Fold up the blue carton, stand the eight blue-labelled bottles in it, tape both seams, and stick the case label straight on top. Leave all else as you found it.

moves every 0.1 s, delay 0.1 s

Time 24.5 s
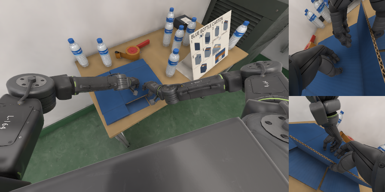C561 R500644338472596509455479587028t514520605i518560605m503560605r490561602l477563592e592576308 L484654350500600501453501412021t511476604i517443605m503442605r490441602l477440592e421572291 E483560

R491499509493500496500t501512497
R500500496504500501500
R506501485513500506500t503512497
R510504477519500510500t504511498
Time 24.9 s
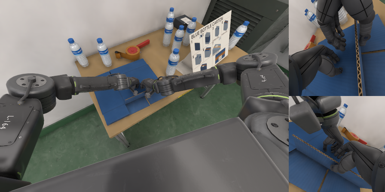C561 R498644340476597502455487588027t512520604i518560605m503560605r490561602l477563592e587572313 L484654350500600501453501412021t511476604i517443605m503442605r490441602l477440592e421572291 E483560

R511507474521500511500
R511509473521500511500t504507499
R510509475519500511500t503504499e512523475
R507506481513500508500t502501500
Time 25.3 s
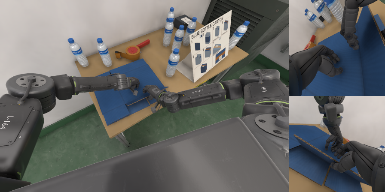C561 R502647333465591524457462582021t514527603i518560605m503560605r490561602l477563592e594581304 L484654350500600501453500412021t511476604i517444605m503442605r490441602l477440592e421572291 E483560

Rt500498500
Rt499494501
Rt498492501
Rt498493501
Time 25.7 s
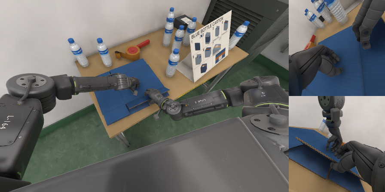C561 R503648330460586531460453579024t515524604i518560605m503560605r490561602l477563592e596585300 L484654350500600501453501412021t511476604i517443605m503442605r490441602l477440592e421572291 E483560

hold
R498500502t499504500i500495500m500496500r500495500l500497500 L500497497l500499500
R495499506t499505500 L500482497t502505500i500497500m500498500r500498500l500497500
R493499509i500494500m500496500r500495500l500496500 L497460494500501499500t501507500i500495500m500496500r500496500l500496500e485470502
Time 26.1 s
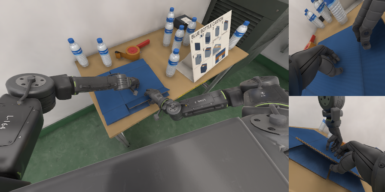C561 R503648330460586531460453579024t513521604i518558605m503558605r490559602l477561592e596585300 L484654349500600500453500412022t512477604i517443605m503442605r490441602l477440592e421572290 E483560

R494499507t500504500i500494500m500496500r500495500l500495500 L490437489500502497500t500506500i500495500m500496500r500496500l500496500e472455498
R496500504501500500500t500499500i500494500m500496500r500495500l500495500 L482424480499503494500e457446488
R497500502i500494500m500496500r500495500l500494500 L473418471499504490500e447444477
Ri500494500m500496500r500494500l500494500 L468416464499505488500e442443465
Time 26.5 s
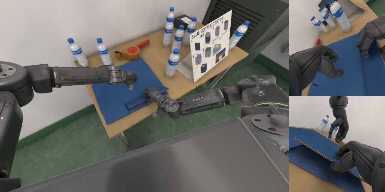C561 R501648332460586531460453578016t512523604i518550606m503553605r490552602l477555592e594585300 L481634345504600500451502413033t512484604i517437605m503438605r490437602l477435592e413560289 E483560

R499499499i500494500m500496500r500494500l500494500 L465416461499506487500e443442456
Ri500494499m500496500r500494500l500494499 L463416459498506487500
Rm500496500r500494500l500494499 L462416459498506487500
Rm500495500 L461419459498506487500
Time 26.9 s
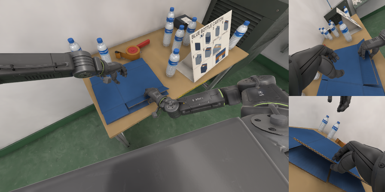C561 R501648332460586532460452578011t512521604i518543605m503548605r490545603l476547592e594585301 L470607333518598499447509416034t512484604i517437605m503438605r490437602l477435592e394542276 E483560

Ri500499500m500495500 L459422460499506487500
Rm500495500 L455426460499506488500
Rt501511498i500497499m500500499r500498500l501497500 L452431461499506489500
Rt503524492i499490495m500498497 L449434461499506490500
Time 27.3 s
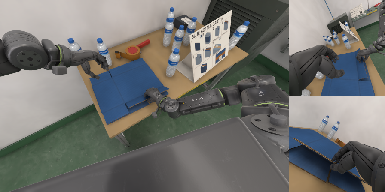C561 R501648332460586532460452578008t512522604i518542605m503543605r490542603l476544591e594585301 L456582321531595498444516419034t512484604i517437605m503438605r490437602l477435592e379533254 E483560

Rt504534484i498484491m500495495r501495497 L447437462499506490500
R499491501498500499500t504532483i498483490m501493496r502492496 L446440462499506490500
R497476502494501497500i498482491m501492497l500498500 L446442463499505490500
R494459505491501495500i498482490 L452448467499505491500
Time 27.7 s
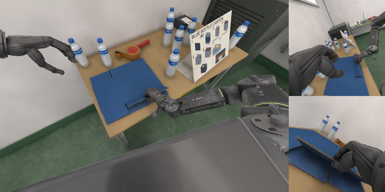C561 R501647333461586531459453579000t512529603i517540604m504542603r490542603l477541591e595585301 L439561310541591495442522422034t512484604i517437605m503438605r490437602l477435592e371538233 E483560

R491446506487502494500i498481490r501493496e500466519 L460457472499504493500
R489438506485503493500e496461523 L472469480499503495500
R486435506484504493500e490459526 L484482488
R484434505483505493500e484459527
